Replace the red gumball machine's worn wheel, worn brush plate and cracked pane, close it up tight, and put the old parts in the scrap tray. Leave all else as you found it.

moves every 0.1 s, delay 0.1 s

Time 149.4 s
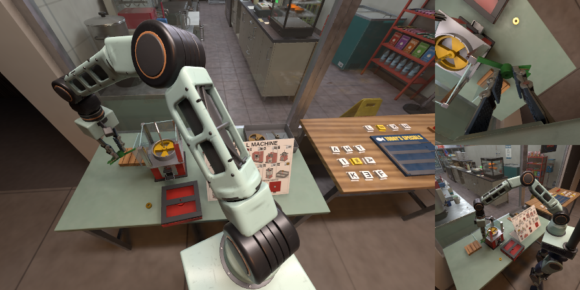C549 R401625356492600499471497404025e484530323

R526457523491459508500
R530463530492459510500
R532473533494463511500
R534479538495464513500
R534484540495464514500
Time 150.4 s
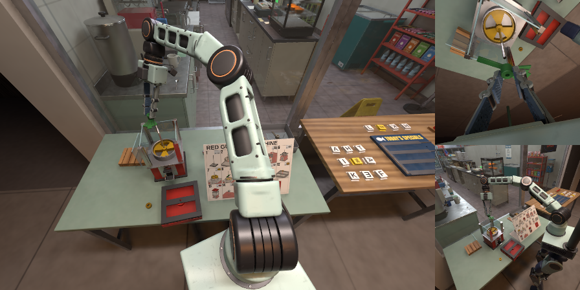C549 R431610386475589463582499443025e507552347

hold
hold
hold
R501504499
R502508499500501500500
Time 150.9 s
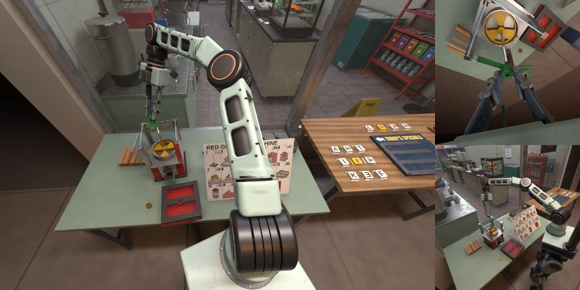C549 R431611386475589463584500445025e507552347

R502509499
R501508500
R501509500
R500509500
R500506500
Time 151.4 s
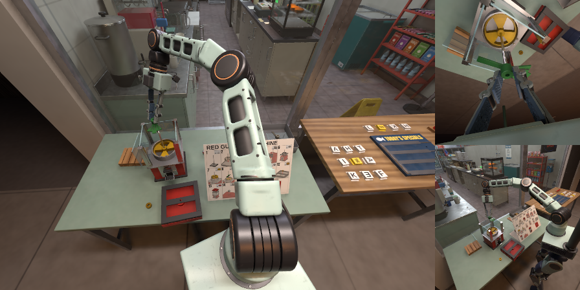C549 R432616386475589463583500445025e509553348

hold
hold
R500516500
R500534500
R500544501e506520510
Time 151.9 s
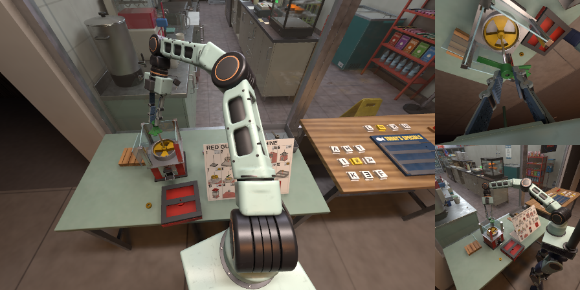C549 R432623386475589463583500444025e510555349

R500546501e505522510
R499546500
R499545500
R500541500
R500537500
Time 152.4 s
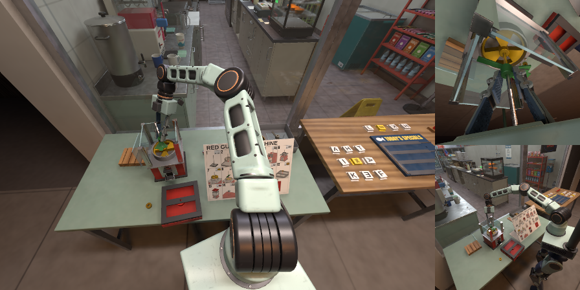C549 R431648386475589462583500445025e511567354

R500526500
R501516500
R500507500
hold
hold
